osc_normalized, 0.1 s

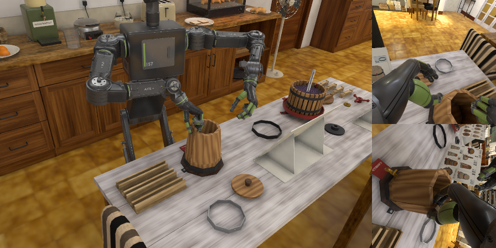R 421 45 942, 50 -14 -85, -4 98 -18, 8, tips 16 36 126, 22 59 123, 5 59 121, -10 40 66, -21 39 60. L 476 222 1031, 1 -70 -71, -98 -13 11, 35, tips 15 -22 124, 24 -72 125, 6 -71 125, -10 -40 66, -21 -39 60. Base. Camera 1362 -444 1679, -75 36 -55, 41 91 4

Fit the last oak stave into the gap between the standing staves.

[-0.001, 0.001, -0.015, -0.013, -0.007, 0.000, 1.00, 0.000, 0.000, 0.000, 0.000, 0.000, 0.000, 0.000, 0.000, 0.000, 0.000, 0.000, 0.000, 0.000, 0.000, 0.000, 0.000, 0.000, 0.000, 0.000, 0.000, 0.000, 0.29, 0.000, 0.000, 0.000, 0.000, 0.000, 0.000, 0.000, 0.000, 0.000, 0.000, 0.000, 0.000, 0.000, 0.000, 0.000, 0.000, 0.000, 0.000]
